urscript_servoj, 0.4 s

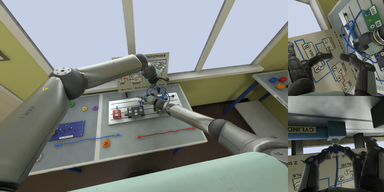R joints 31 27 -62 66 4 -17 -36, 716 -148 81, 80 26 -54, -30 95 3, 7, tips 0 -13 144, 23 79 145, 0 11 147, -23 78 145. L joints 83 -6 -98 60 -45 -19 111, 682 -204 291, 49 -38 -79, -62 49 -62, 17, tips 0 18 129, 23 -102 129, 0 -17 130, -23 -102 129. Torso joints 925. Base. Camera 133 -16 845, 61 -11 -79, -18 -98 0
servoj([0.5421, 0.4789, -1.0812, 1.1504, 0.0643, -0.2955, -0.6307]) # right
rq_move(242) # right
set_thumb([0.000, -0.013, 0.144]) # right
set_index([0.023, 0.079, 0.145]) # right
set_middle([0.000, 0.011, 0.147]) # right
set_ring([-0.023, 0.078, 0.145]) # right
servoj([1.4412, -0.1005, -1.7117, 1.0500, -0.7801, -0.3396, 1.9364]) # left
rq_move(221) # left
set_thumb([0.000, 0.018, 0.129]) # left
set_index([0.023, -0.102, 0.129]) # left
set_middle([0.000, -0.017, 0.130]) # left
set_ring([-0.023, -0.102, 0.129]) # left
set_torso([0.925])
set_base([0.000, 0.000, 0.0000])

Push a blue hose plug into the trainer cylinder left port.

servoj([0.5424, 0.4860, -1.0784, 1.1652, 0.0600, -0.3035, -0.6286]) # right
rq_move(255) # right
set_thumb([0.000, 0.014, 0.128]) # right
set_index([0.023, 0.078, 0.145]) # right
set_middle([0.000, -0.031, 0.117]) # right
servoj([1.4397, -0.1031, -1.7130, 1.0430, -0.7780, -0.3362, 1.9335]) # left
rq_move(220) # left
set_ring([-0.023, -0.103, 0.129]) # left
set_base([0.000, 0.000, -0.0002])
